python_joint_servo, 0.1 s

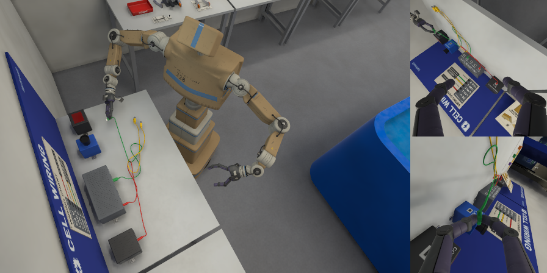R joints 18 73 -56 102 11 11 32, 464 -329 905, 77 56 -30, -7 54 84, 2, tips 0 -8 145, 0 10 146. L joints 52 78 -56 83 -40 42 14, 467 400 1000, 50 -74 -45, 30 64 -71, 92, tips 0 54 146, 0 -54 147. Torso joints 504. Base. Camera 974 443 2276, -47 -14 -87, -51 85 14
right.servo_j([0.308, 1.274, -0.979, 1.785, 0.192, 0.187, 0.564])
right.gripper.move(0.002)
right.move_thumb(0.000, -0.008, 0.145)
right.move_index(0.000, 0.010, 0.146)
left.servo_j([0.916, 1.366, -0.981, 1.443, -0.699, 0.725, 0.242])
left.gripper.move(0.092)
left.move_thumb(0.000, 0.054, 0.146)
left.move_index(0.000, -0.054, 0.147)
torso.move(0.504)
base.move(0.000, 0.000, 0.000)

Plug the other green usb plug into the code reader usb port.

right.servo_j([0.206, 1.261, -0.951, 1.730, 0.347, 0.238, 0.719])
right.gripper.move(0.000)
right.move_thumb(0.000, 0.017, 0.129)
right.move_index(0.000, -0.031, 0.116)
left.move_thumb(0.000, 0.055, 0.146)
